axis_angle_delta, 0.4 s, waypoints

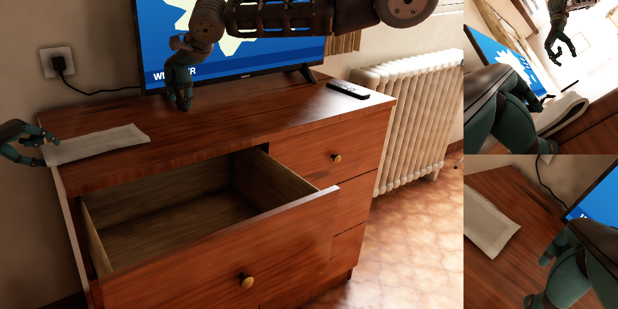R 214 -14 973, 1 1 -100, 81 59 1, 28, tips 15 17 125, 15 77 125, 6 43 74, -10 40 66. L 157 297 873, 35 -68 -64, -30 57 -76, 28, tips 15 -17 125, 15 -76 126, 6 -44 74, -10 -40 66. Base. Camera -633 -86 1278, 88 -5 -48, -6 -100 0

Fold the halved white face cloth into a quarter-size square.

right position: 0.0 0.0 0.0; rotation: -0.05 0.73 0.68 0.3; gripper: 2.9; thumb: 0.0 0.0 0.0; index: 0.0 0.0 0.0; middle: 0.0 0.0 0.0; ring: 0.0 0.0 -0.1
left position: 0.0 0.0 0.0; rotation: 0.61 0.79 -0.05 0.3; gripper: 1.5; thumb: 0.0 -0.9 0.0; index: 0.0 1.0 0.0; middle: 0.0 0.0 0.0; ring: 0.0 0.0 -0.1
base: 0.0 0.0 0.0
